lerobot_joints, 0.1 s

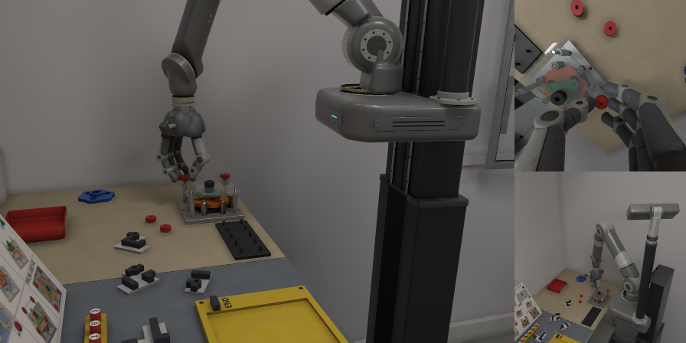R joints 12 39 -15 119 14 28 -15, 477 -193 98, 0 -1 -100, 81 -58 0, 19, tips 0 -20 175, 30 14 176, 0 23 179, -30 13 176. Torso joints 873. Base. Camera 500 1081 467, -16 -95 -28, -99 16 2
{"j1.pos": 11.8, "j2.pos": 38.8, "j3.pos": -14.6, "j4.pos": 119.1, "j5.pos": 14.3, "j6.pos": 28.3, "j7.pos": -14.6, "grip.pos": 13, "thumb_x.pos": 0.0, "thumb_y.pos": -19.9, "thumb_z.pos": 175.3, "index_x.pos": 30.3, "index_y.pos": 13.6, "index_z.pos": 176.1, "middle_x.pos": 0.0, "middle_y.pos": 22.6, "middle_z.pos": 179.1, "ring_x.pos": -30.3, "ring_y.pos": 13.5, "ring_z.pos": 176.2, "t1.pos": 872.8, "forward.pos": 0.0, "left.pos": 0.0, "turn_left.pos": 0.0}

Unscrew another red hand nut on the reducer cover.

{"j1.pos": 18.4, "j2.pos": 38.2, "j3.pos": -7.5, "j4.pos": 118.7, "j5.pos": 3.9, "j6.pos": 27.7, "j7.pos": -34.8, "grip.pos": 3, "thumb_x.pos": 0.0, "thumb_y.pos": -10.1, "thumb_z.pos": 171.8, "index_x.pos": 30.3, "index_y.pos": 13.5, "index_z.pos": 176.2, "middle_x.pos": 0.0, "middle_y.pos": 10.9, "middle_z.pos": 175.7, "ring_x.pos": -30.3, "ring_y.pos": 13.6, "ring_z.pos": 176.3, "t1.pos": 872.7, "forward.pos": 0.2, "left.pos": 0.0, "turn_left.pos": 0.0}
